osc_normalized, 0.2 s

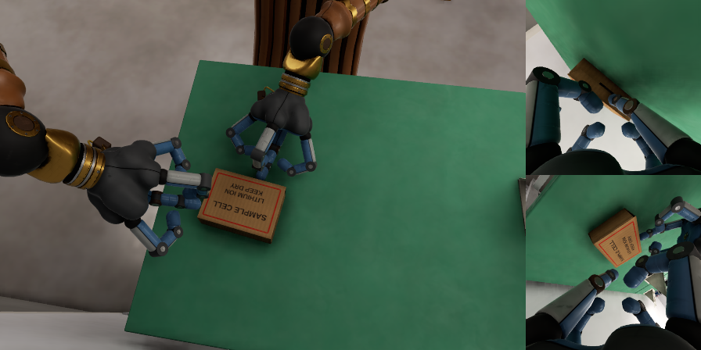R 675 -156 136, -8 58 -81, -11 80 59, 15, tips 0 0 179, 34 0 133, 0 35 132, -34 0 132. L 562 -54 37, 77 -24 -60, -57 17 -80, 14, tips 0 0 178, 34 0 132, 0 -34 132, -34 0 132. Base. Camera 832 14 708, -37 -9 -93, -16 99 -3

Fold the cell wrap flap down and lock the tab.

[-0.075, -0.115, 0.061, 0.000, 0.000, 0.000, 0.85, 0.000, 0.000, 0.000, 0.000, 0.000, 0.000, 0.000, 0.000, 0.000, 0.000, 0.000, 0.000, 0.000, 0.000, 0.000, 0.000, 0.000, 0.000, 0.85, 0.000, 0.000, 0.000, 0.000, 0.000, 0.000, 0.000, 0.000, 0.000, 0.000, 0.000, 0.000, 0.000, 0.000, 0.000]
